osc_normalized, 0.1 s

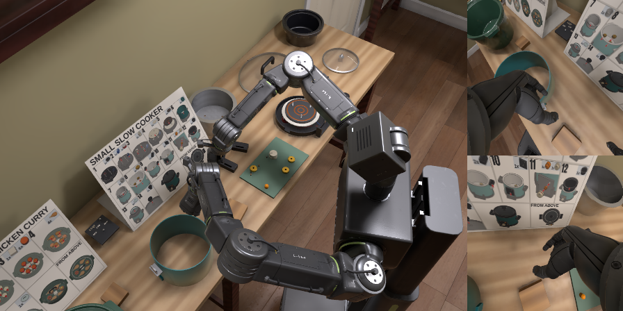R 536 -164 122, 3 54 -84, 38 -79 -49, 22, tips 12 15 104, 13 64 106, 5 36 63, -8 33 56, -18 33 50. L 550 -6 175, -6 -50 -86, -51 -73 46, 25, tips 13 -12 105, 13 -62 105, 5 -37 63, -8 -33 56, -18 -33 50. Base. Camera 281 700 1399, 12 -59 -80, -98 -20 0

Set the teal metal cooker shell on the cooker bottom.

[0.003, 0.027, 0.005, -0.034, -0.030, 0.099, 0.56, 0.000, 0.009, 0.000, 0.000, -0.009, 0.000, 0.000, 0.000, 0.000, 0.000, 0.000, 0.000, 0.000, 0.000, 0.000, 0.006, 0.034, 0.007, 0.029, -0.042, -0.106, 0.42, 0.000, 0.000, 0.000, 0.000, 0.019, -0.003, 0.000, 0.000, 0.000, 0.000, 0.000, 0.000, 0.000, 0.000, 0.000, 0.000, 0.000, 0.000]
